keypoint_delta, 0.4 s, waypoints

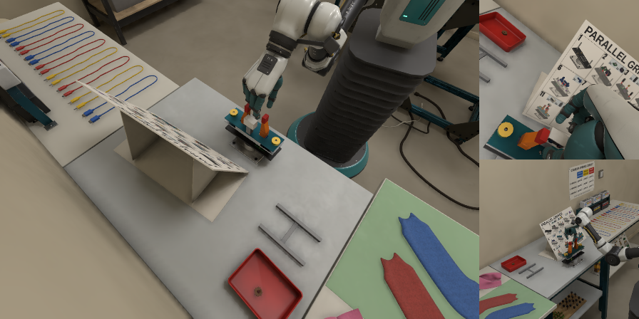R 72 434 401, 3 100 -3, -65 0 -76, 22, tips 15 21 124, 15 72 125, 6 43 74, -10 40 66, -21 39 59. Base. Camera 630, 2 87 50, 100 -2 0

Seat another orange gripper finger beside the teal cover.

R445486547552489463546489456t500500500i500501500m500500500r500500500l500500500 B500500500
